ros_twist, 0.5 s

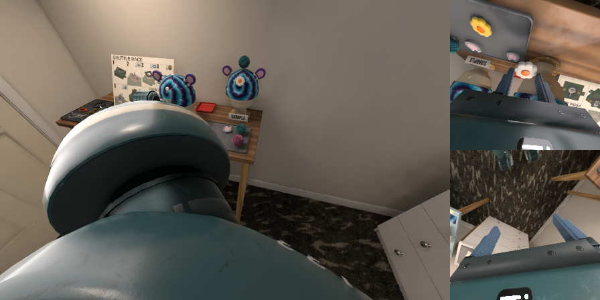R 417 0 1269, 0 0 -100, 0 100 0, 110. L 180 677 961, 51 44 -73, -70 72 -5, 43. Base. Head 61 44. Camera 69 71 1336, 35 62 -70, 87 -49 0

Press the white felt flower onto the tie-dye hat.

right_twist: {linear: {x: 0.000, y: 0.000, z: 0.000}, angular: {x: 0.00, y: 0.00, z: 0.00}}
right_gripper: {position: 0.110}
left_twist: {linear: {x: -0.028, y: 0.034, z: 0.077}, angular: {x: 0.25, y: -0.30, z: 0.06}}
left_gripper: {position: 0.034}
cmd_vel: {linear: {x: 0.000, y: 0.000}, angular: {z: 0.000}}
head: {pan: 0.00, tilt: 0.00}
